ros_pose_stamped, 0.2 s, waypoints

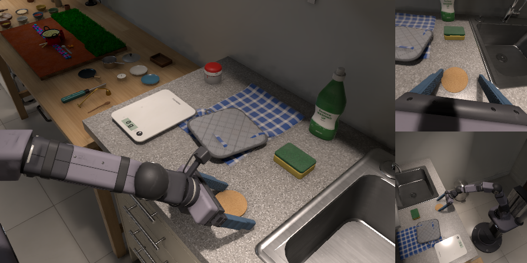R 612 -294 22, 70 -15 -70, -22 -98 -1, 110. Camera 228 -628 703, 47 58 -67, 77 -63 0
pose: {position: {x: 0.6116, y: -0.2939, z: 0.0222}, orientation: {x: 0.916, y: -0.102, z: 0.386, w: 0.040}}
gripper: {position: 0.1100}

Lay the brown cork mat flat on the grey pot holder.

pose: {position: {x: 0.6123, y: -0.2931, z: 0.0233}, orientation: {x: 0.918, y: -0.100, z: 0.382, w: 0.043}}
